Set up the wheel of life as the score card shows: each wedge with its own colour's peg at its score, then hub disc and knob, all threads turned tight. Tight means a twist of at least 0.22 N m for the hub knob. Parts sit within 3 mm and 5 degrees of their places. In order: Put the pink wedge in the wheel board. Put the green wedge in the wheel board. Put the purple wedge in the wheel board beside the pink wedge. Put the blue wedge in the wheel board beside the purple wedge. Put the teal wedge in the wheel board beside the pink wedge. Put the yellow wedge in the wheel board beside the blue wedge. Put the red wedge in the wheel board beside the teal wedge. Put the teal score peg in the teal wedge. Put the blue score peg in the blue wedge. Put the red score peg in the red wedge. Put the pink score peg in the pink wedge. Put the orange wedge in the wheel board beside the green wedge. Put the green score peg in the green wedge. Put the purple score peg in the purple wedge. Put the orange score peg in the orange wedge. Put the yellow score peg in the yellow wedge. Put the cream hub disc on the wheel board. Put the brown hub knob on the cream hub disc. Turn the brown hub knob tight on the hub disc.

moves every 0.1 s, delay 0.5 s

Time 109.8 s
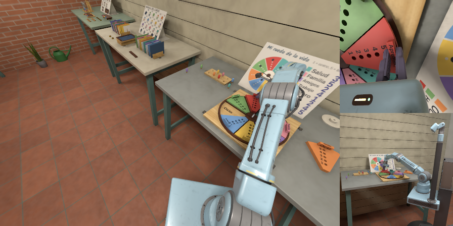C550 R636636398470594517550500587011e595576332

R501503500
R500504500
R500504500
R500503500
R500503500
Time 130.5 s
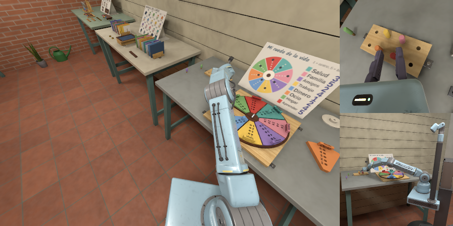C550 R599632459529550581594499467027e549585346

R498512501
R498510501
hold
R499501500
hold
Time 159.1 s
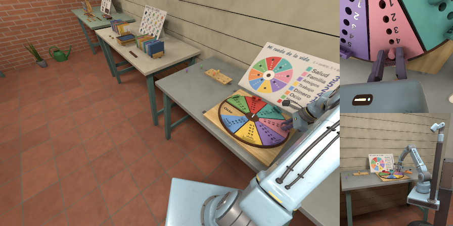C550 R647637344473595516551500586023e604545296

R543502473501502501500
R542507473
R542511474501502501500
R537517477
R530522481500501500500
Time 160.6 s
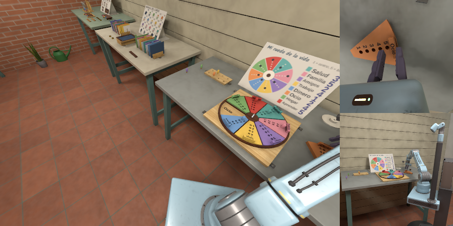C550 R687635319471594519555500583023e628561285

R500512499
R499509498
R499505499
hold
hold
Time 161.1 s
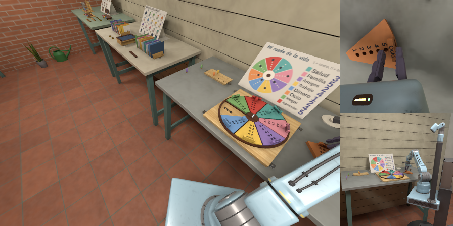C550 R687640319472594519556500583023e628563285

hold
R500500499500500500477
hold
R500500500
hold
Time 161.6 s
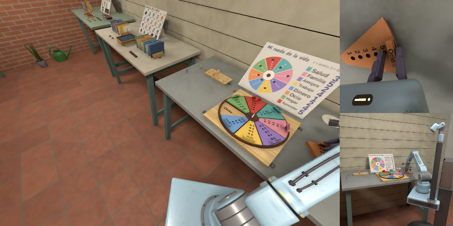C550 R686644319472594519556500583023e629564286

hold
hold
R500497500
R500483500
R499467501
R489460507
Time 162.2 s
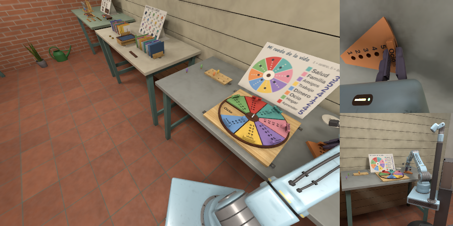C550 R687644318472594519556500583011e629564286

R477465515500499500500e480474501
R465477524500498500500e475473505
R457491528
R453498531499498500500
R452499531499498500500
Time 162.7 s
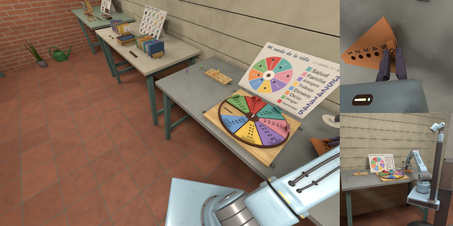C550 R686634319472594519556500583011e627561285

R454500531500498501500
R453500531500498501500
R453499531500498500500
R453499531500497500500
R453499531
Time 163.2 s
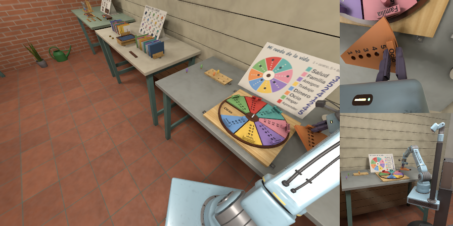C550 R665627333472594518553500584011e614548289

R453500531500498500500
R453500530500497500500
R453500531500497501500
R453499532500497500500
R454499531500497500500
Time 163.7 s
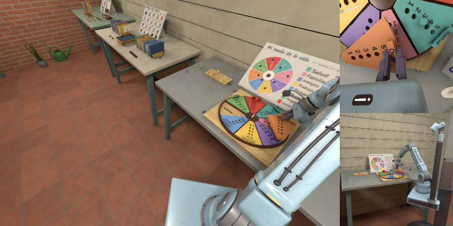C550 R639627351471594517550500587011e599541296

R453500531
R453500530500498500500e482502513
R452500531500497500500e483504513
R454500531500497500500
R453500531500497500500
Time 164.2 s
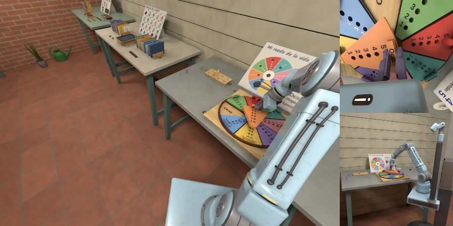C550 R614627368470594516546500589011e587538303

R453500530500497500500
R454499530
R453500531500498501500
R453500531500497501500
R453500531
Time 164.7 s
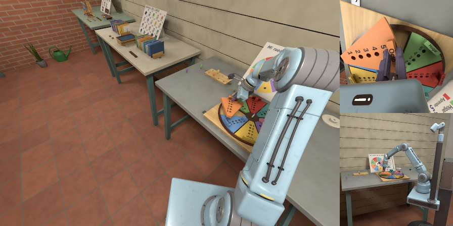C550 R588627385469594514541500591011e576540311

R453500531501498500500
R453500531501497500500
R453500531
R453500531500498500500
R454502531500498500500
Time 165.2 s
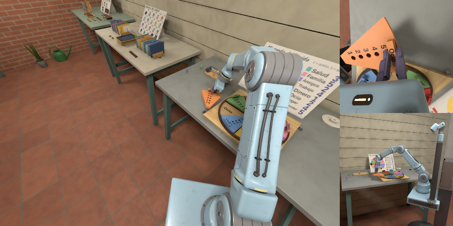C550 R562627403468594512537500593011e565546321

R455506530500498500500
R458513527
R465518524501499500500
R475524517
R486526509501499501500
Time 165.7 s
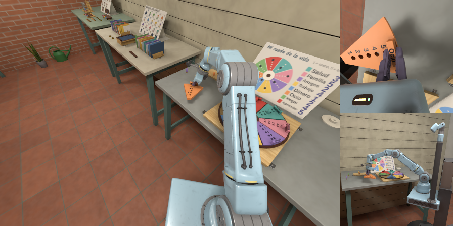C550 R537627420468594511533500594011e552559333

R494517504
R498507502
hold
hold
R501503499499500500500
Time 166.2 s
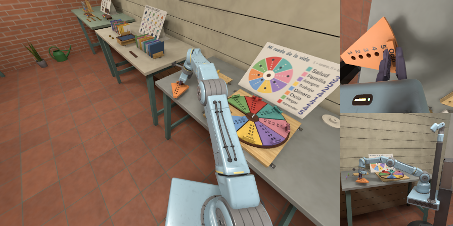C550 R519636432468594511531500595011e541582345

R502506498
R502508499
R500506500
R500506500
R500504500
R500502500
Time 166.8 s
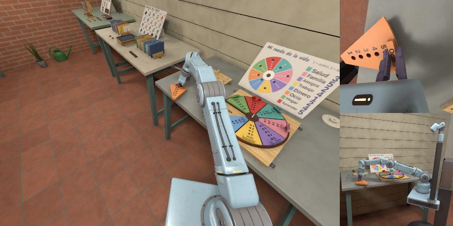C550 R518640433467594511531500595011e540586346

R500502500
hold
hold
hold
R500500500500500500517
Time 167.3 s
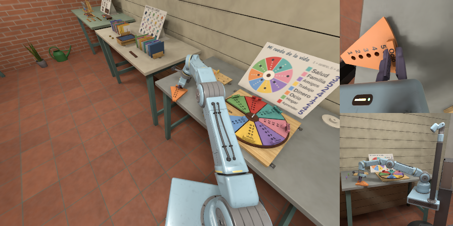C550 R518643433467594510531500595011e540586346

hold
hold
hold
hold
hold
R500493500
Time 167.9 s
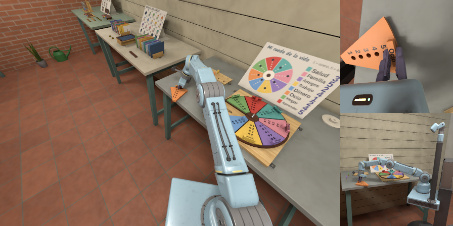C550 R518644433467594511531500595012e540586346

R500479500
R500465500501500500500
R500457498502500500500
R499465496503499500500
R498482493506499500500
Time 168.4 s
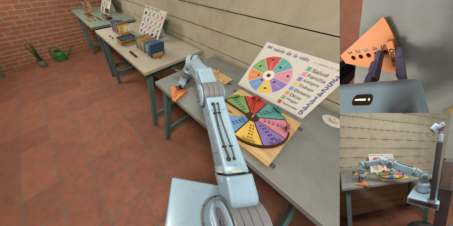C550 R518644433467594510531500595028e540586346

R497496490508499500500
R497499488509499499500
R498500489508500499500
R498499489508500500500
R498499490508499500500
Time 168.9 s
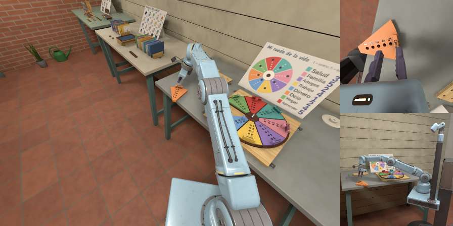C550 R518626432467593514530496595028e540579344

R498499489509499499500
R497501486513499498500
R496501483517499498500
R496501481519499498500
R496501482520499497500
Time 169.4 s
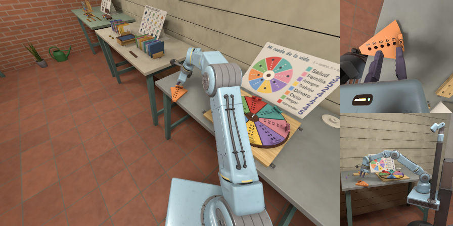C550 R516626426468590529529481594028e540560334

R497502483520500496500
R497503483519500495500
R497504483519500495500
R497504484519501494500e510498498
R497505484520501494500e495499499
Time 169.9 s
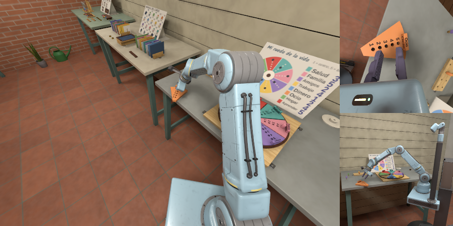C550 R514627418470580553526454585028e543546322

R494505484520501494500e484501501
R496508485520502494500e476505504
R497511485520503493500e468510508
R497512484520503493500e463514510
R497514486521504492500e459522514
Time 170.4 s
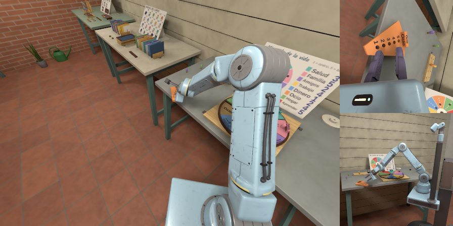C550 R512629408478558578520424562028e551541317

R497518488520505492500e454530517
R498520491519505492500e455536518
R498520494517505493500e465539520
R499519497513504495500e478535518
R500510499
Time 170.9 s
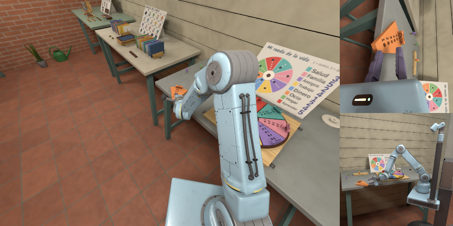C550 R510634399487528595511405530028e538544320

R500503500502501499500
hold
hold
R501500500
hold
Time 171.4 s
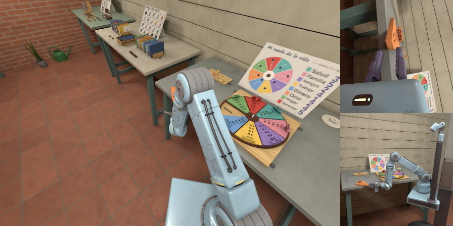C550 R509644395495501600500400501028e519562330

R501500500
R501500500
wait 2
R499500506
R499499513501501500500
R499500515
R499501512500500500500
R499502509
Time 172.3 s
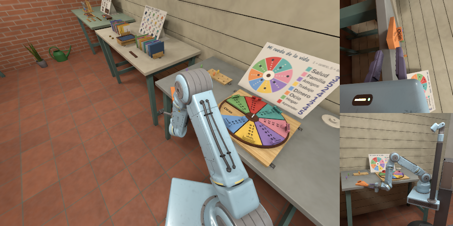C550 R509644396496500600500400500028e518564331

R500503506
hold
R500501500
hold
hold
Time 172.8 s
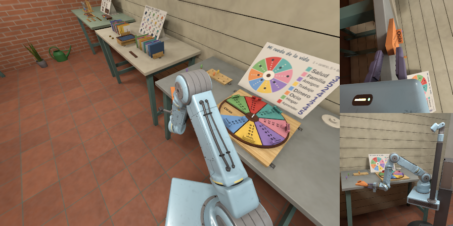C550 R509644401497499600500400499028e518565332

hold
hold
R499500500
hold
R499500500
hold
hold
R500500500500500500472
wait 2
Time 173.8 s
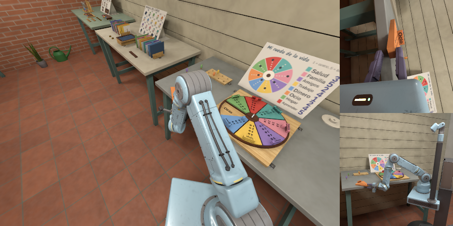C550 R509645403497500600500400500028e518566332

hold
hold
hold
R500492500500500497500
R499478501500501491500
R499467503501502483500
